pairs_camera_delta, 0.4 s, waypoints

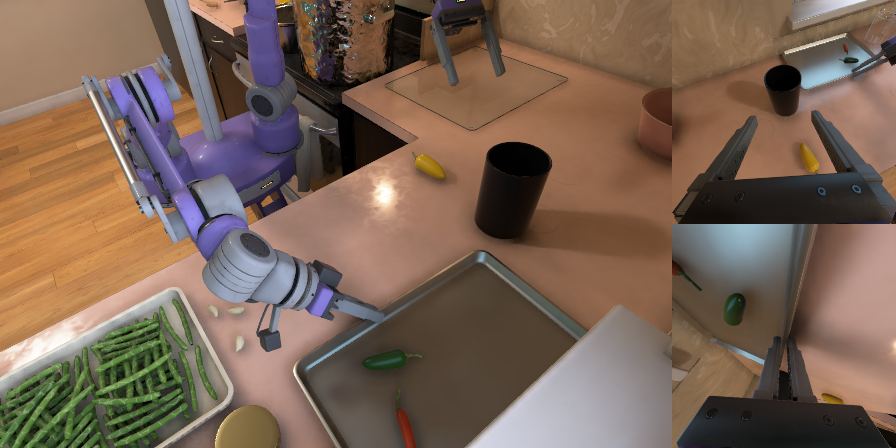R 56 139 634, 73 37 57, -49 -29 82, 9. L 252 -270 727, 26 96 -8, -96 25 -14, 80. Camera 570, -8 -71 -70

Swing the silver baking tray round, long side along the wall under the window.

R: position x=+1 y=+11 z=-11 rotation rx=-0.6 ry=-1.8 rz=-2.0 grip=-9 | L: position x=+0 y=+0 z=+0
